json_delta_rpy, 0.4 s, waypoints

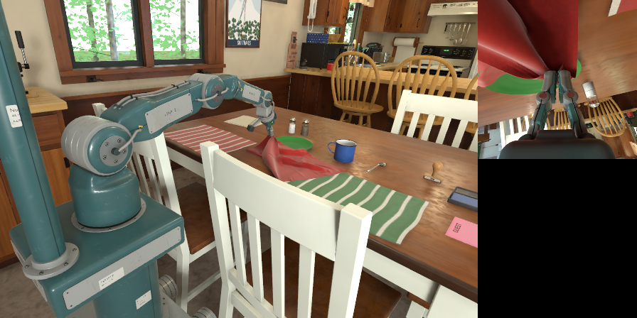R 92 -807 835, 4 -49 -87, 96 -22 18, 2. Base. Camera -585 248 1232, 58 -71 -39, -77 -64 3

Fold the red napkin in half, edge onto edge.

{"arm": {"position": {"x": 0.2, "y": -4.9, "z": -3.3}, "rotation": {"roll": -1.8, "pitch": -0.1, "yaw": 0.0}, "grip": 0.00}, "base": {"forward": 0.0, "left": -0.1, "turn_left": 0.0}}
